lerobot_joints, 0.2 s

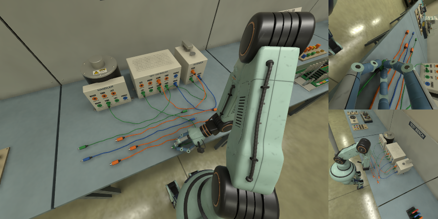R joints 35 36 144 -114 -55 50, 218 40 32, 7 81 -58, 89 22 41, 10, tips 0 -13 146, 8 5 144, -13 9 147. Torso joints 280. Base. Head -22 55. Camera 39 183 670, 53 -21 -82, -38 -93 0
{"j1.pos": 34.7, "j2.pos": 36.4, "j3.pos": 144.2, "j4.pos": -114.2, "j5.pos": -55.2, "j6.pos": 49.9, "grip.pos": 7, "thumb_x.pos": 0.0, "thumb_y.pos": -13.0, "thumb_z.pos": 146.4, "index_x.pos": 8.0, "index_y.pos": 4.8, "index_z.pos": 144.0, "middle_x.pos": -13.1, "middle_y.pos": 9.4, "middle_z.pos": 146.8, "t1.pos": 280.0, "forward.pos": 0.0, "left.pos": 0.0, "turn_left.pos": 0.0, "pan.pos": -22.1, "tilt.pos": 55.1}

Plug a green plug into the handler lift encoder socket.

{"j1.pos": 33.3, "j2.pos": 31.6, "j3.pos": 144.8, "j4.pos": -114.7, "j5.pos": -57.7, "j6.pos": 55.1, "grip.pos": 0, "thumb_x.pos": 0.0, "thumb_y.pos": -8.8, "thumb_z.pos": 144.7, "index_x.pos": 8.3, "index_y.pos": 5.4, "index_z.pos": 144.6, "middle_x.pos": -8.6, "middle_y.pos": 4.2, "middle_z.pos": 144.1, "t1.pos": 280.0, "forward.pos": 0.0, "left.pos": 0.0, "turn_left.pos": 0.0, "pan.pos": -22.1, "tilt.pos": 55.1}
